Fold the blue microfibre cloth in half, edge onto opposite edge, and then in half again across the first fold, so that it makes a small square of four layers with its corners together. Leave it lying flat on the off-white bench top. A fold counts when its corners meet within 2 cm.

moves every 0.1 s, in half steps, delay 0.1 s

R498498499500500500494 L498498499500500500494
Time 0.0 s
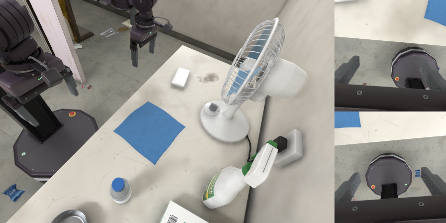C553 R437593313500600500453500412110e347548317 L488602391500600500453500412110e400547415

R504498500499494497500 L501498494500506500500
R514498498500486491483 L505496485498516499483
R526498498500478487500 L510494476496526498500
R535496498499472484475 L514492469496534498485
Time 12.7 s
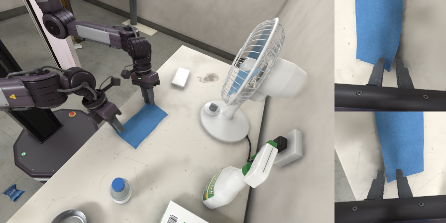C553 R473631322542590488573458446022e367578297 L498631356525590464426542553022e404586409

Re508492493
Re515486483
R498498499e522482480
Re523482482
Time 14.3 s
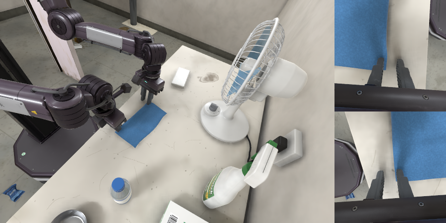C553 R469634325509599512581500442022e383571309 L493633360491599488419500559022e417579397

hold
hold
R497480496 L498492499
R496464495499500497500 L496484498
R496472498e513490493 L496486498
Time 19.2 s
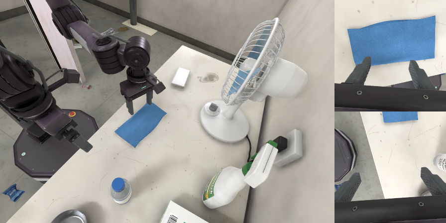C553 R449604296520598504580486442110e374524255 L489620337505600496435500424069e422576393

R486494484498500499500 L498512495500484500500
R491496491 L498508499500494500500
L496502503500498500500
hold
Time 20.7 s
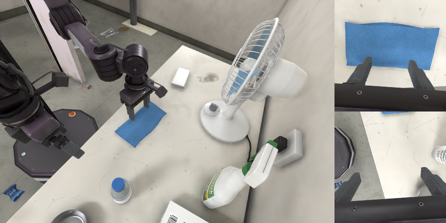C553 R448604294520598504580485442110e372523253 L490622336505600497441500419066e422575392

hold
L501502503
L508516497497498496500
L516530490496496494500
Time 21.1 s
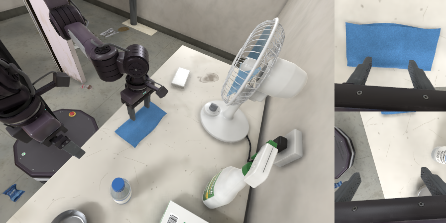C553 R448604294520598504580485442110e372523253 L491624336506600496442500419066e421575390

L512538490497496496500
L508538493
L504532497
L499522502
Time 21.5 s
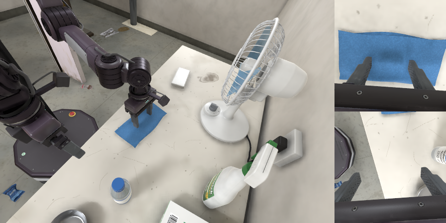C553 R448604294520598504580485442110e372523253 L493632334507600495443500418066e418574385

L496514503
L498510504498500499487
L498508504500500500500
L498508504504500502490
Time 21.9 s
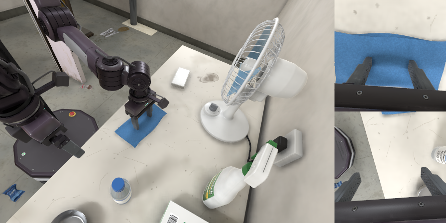C553 R448604294521598504580485442110e372523253 L493634334508600495443500418066e417574384

L498508504503500504500
hold
L497506505503500504490
L497506505503500504490
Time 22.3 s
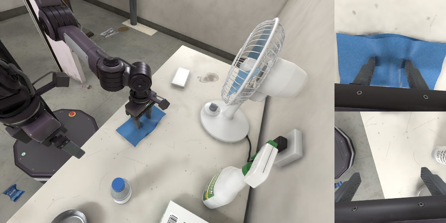C553 R448604294520598504580485442110e372523254 L493634334505600496443500418056e419573384

L497506505503500504490
L497506505503500504490
L497506505501500503490
L497506505501500503500
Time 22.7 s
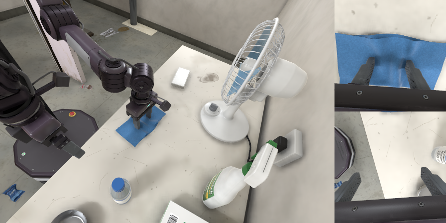C553 R448604294520598504580485442110e372523254 L493634334503600498443500418052e420572383

L497506505502500501490
R499498502 L497506505502500501490
L497506505500498500490
L497506505500498500490
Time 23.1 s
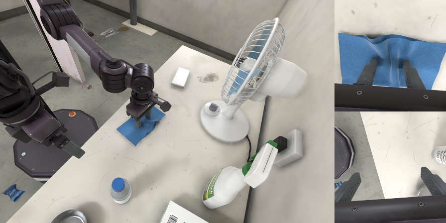C553 R448604294520598504580485442110e372523253 L493634334503600498443500418046e421571383

hold
L497506505500500500490
L499506506500500500490
L497506505502500501490
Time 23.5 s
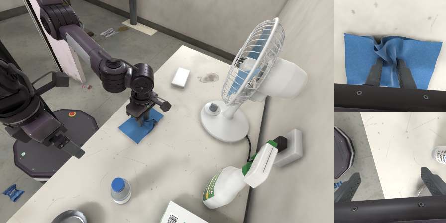C553 R448604294521598504580485442110e372523253 L493634334503600498443500418027e420571383

L497506505502500501490
L497506505500500500490
hold
hold
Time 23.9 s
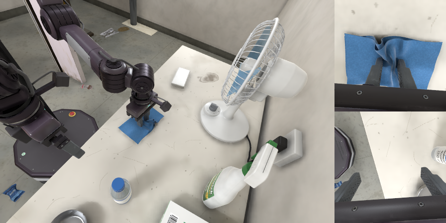C553 R448604294520598504580485442110e372523253 L493634334503600498443500418017e421571383

L497506505500500500491
L497498505500500500492
L497484505500500500495
L497462505497502496500
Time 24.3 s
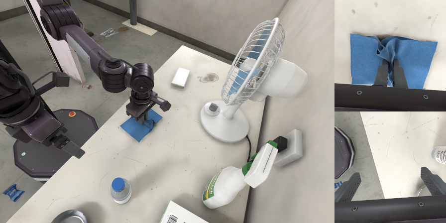C553 R448604294520598504580486442110e372523253 L493633334503600498443500418007e421572384

L493440505494506490500
L481432506490510488500
L470432507488518487500
L462444508492524489500
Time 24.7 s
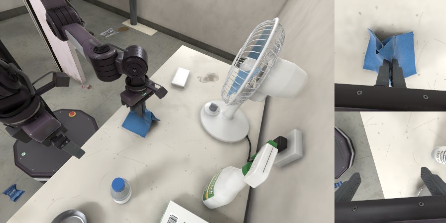C553 R448604294520598504580485442110e372523253 L489619335511599491436500423004e419577393

L455460509496528495500
L463476506498524499500
L482490504500512500500
hold
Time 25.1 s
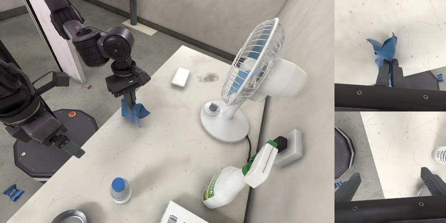C553 R448604294520598504580485442110e372523253 L482613336512598487425500434004e417580400

hold
hold
L497498501
hold
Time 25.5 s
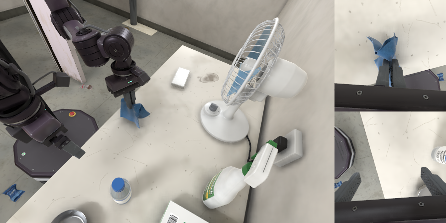C553 R448604294520598504580485442110e372523253 L482613336512599487425500434004e417580400

L497498501
hold
hold
hold
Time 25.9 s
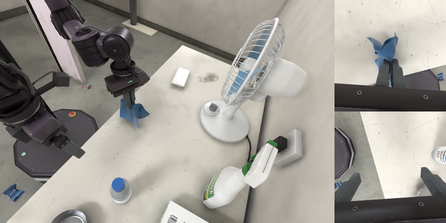C553 R448604294520598504580485442110e372523253 L482613335512599487425500434004e417580400

hold
hold
hold
hold
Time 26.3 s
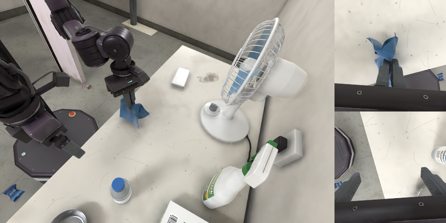C553 R448604294520598504580485442110e372523253 L482613335512599487425500434004e417580400

hold
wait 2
L492498503500506500500
L461494505500528500500
L427492512500554500500
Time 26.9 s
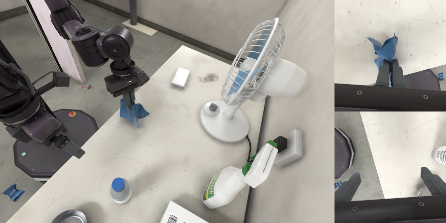C553 R448604294520598504580485442110e372523253 L481613336511599487422500437004e415582402

L400496516504572502500
L387502519507578504500
L395514516512574504500
L412528514514564503500
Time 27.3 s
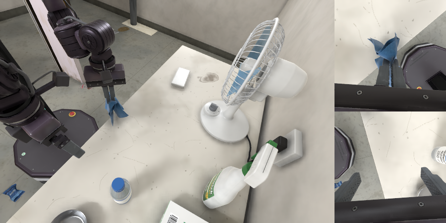C553 R448603294521598504580485442110e372523253 L456614339502599488400501493004e405586412

L444548509515544501500
L475562505512524499500
L500560500506510501500
L519548498
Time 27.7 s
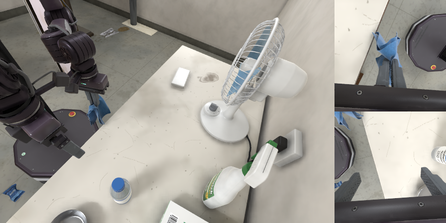C553 R448604294520598504580485442110e372523254 L449626340499600497401500515004e401587413

L543530495
L564514492
L580504489
L589498489498498499500
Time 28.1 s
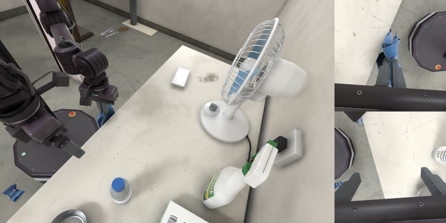C553 R448604294520598504580485442110e372523254 L460631338499600497401499515004e404586405

L593496494501482503500
L595498503500462509500
L589498514498444517500
L581498526496432525500
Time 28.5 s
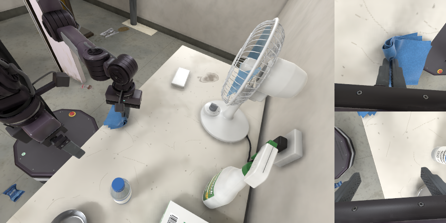C553 R448604294520598504580485442110e372523253 L481631337493600496400493495004e416578392

L571496536490426533500
L560496542482424536500
L547498544476428535500
L539498547471436535500e557454498
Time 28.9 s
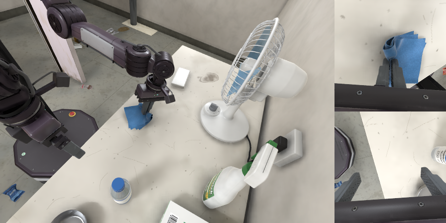C553 R448604294520598504580485442110e372523253 L497631345474594477423466446004e428568385

L531498545471450530500
L525496540472466524500
L518498531477482518500
L512496520483494511500
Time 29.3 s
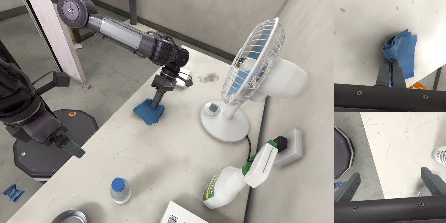C553 R448604294520598504580485442110e372523253 L503631354467579448454439435004e438561389

L503496511490498506500
hold
hold
hold
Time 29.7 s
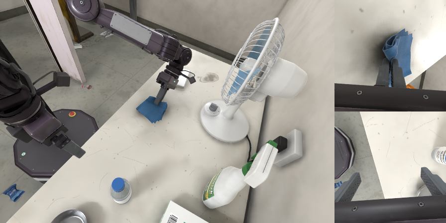C553 R448604294520598504580485442110e372523253 L505631355465574443458433439004e441559391

hold
hold
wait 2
R519500516501496494487
R542504533499490488460 L496496503
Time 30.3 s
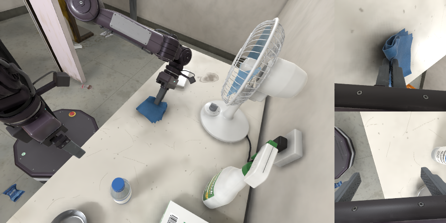C553 R450604295522597504581484443110e373524254 L505631355465574443458433439004e441559391

R567510550500486482500
R585512562500484478460e547514535 L496498503
R593516568501482476460e552514542
R594518571500480473460e549518545
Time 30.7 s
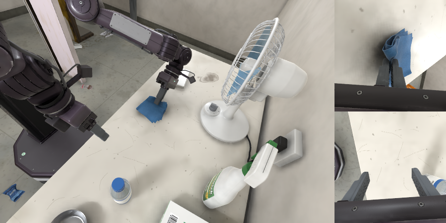C553 R468607308536593508584472453062e383526261 L505631356465574443458433439004e441560391

R594522571500480473460
R591526569500480473460
R591532569500480473467
R590536566502480474500
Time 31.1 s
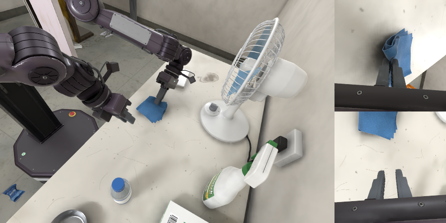C553 R489613323551585515583456466005e392533273 L505631356465574443458433439004e440560391

R584536561502480474500
R571536554501482476500
R560534546500488482500
R548534538500492487500
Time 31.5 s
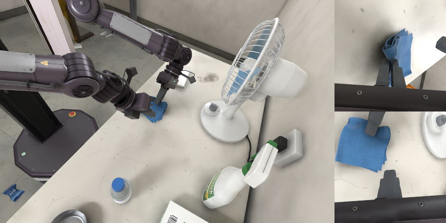C553 R506622336561576523579444476000e399540289 L505631356465574443458433439004e440560391

R537528528
R526522520
R511510510
R499502502
